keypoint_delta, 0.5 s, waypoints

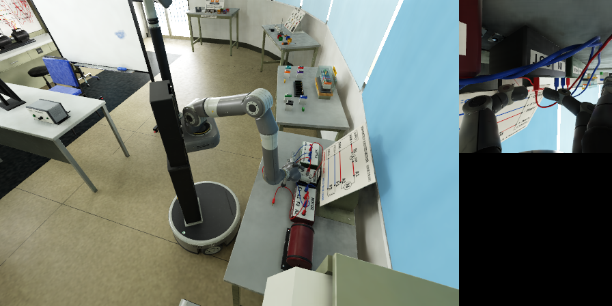R 422 981 841, 81 38 44, -46 -2 89, 25, tips 0 -26 158, 30 125 157, 0 23 160, -30 124 157. Base. Camera 1062, -2 70 71, 100 3 0

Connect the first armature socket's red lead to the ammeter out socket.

R471379438457577445455602430t500500501i500500500m500500500r500500500 B500500500
